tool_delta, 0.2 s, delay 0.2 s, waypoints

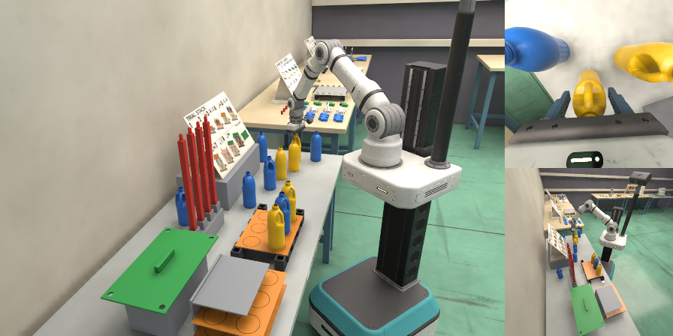R 197 764 1857, 0 100 0, -62 0 -78, 72. Base. Camera 868, -2 43 90, 100 5 0

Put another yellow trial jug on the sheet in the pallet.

R500500500500500500492 B500500500
